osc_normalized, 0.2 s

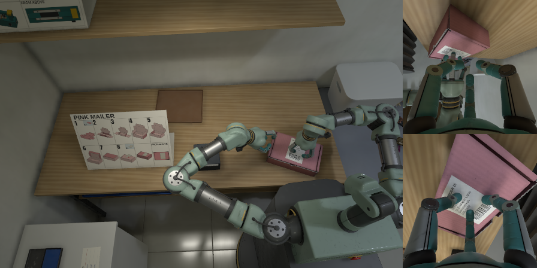R 398 -32 80, 6 -4 -100, -88 46 -7, 39, tips 0 -26 147, 22 22 147, -22 13 146. L 428 121 153, 19 -70 -69, 78 53 -33, 27, tips 0 22 147, 19 -11 147, -19 -11 147. Base. Camera -106 439 1192, 50 -2 -86, -11 -99 -4

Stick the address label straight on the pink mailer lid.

[0.091, -0.053, 0.007, 0.000, 0.000, 0.000, 0.46, 0.000, 0.000, 0.000, -0.001, -0.019, -0.001, 0.000, 0.000, 0.000, 0.000, 0.000, 0.000, 0.000, 0.000, 0.000, 0.61, 0.000, 0.000, 0.000, 0.000, 0.000, 0.000, 0.000, 0.000, 0.000, 0.000, 0.000, 0.000]
